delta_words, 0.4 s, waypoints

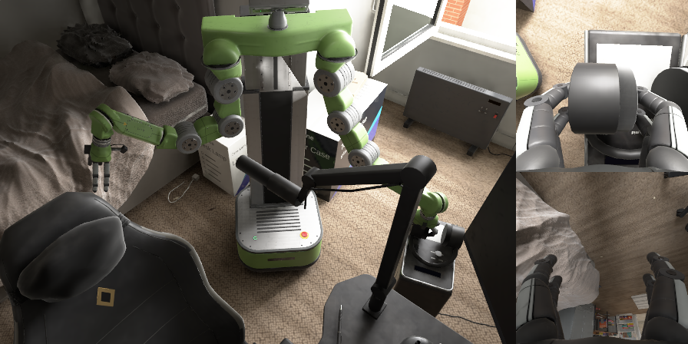R -631 989 963, -36 92 -16, 41 0 -91, 126, tips 18 -74 147, 18 74 147, -18 74 147, -18 -74 147. L 637 1346 947, 12 96 24, 92 -1 -39, 63, tips 18 40 146, 18 -39 146, -18 -39 146, -18 40 146. Camera 1879, -3 72 70, 100 4 0

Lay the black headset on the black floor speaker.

R right 1m500500500 L down 2 away 1 tipaway 0 open 13t500509500i500490500m500490500r500509500
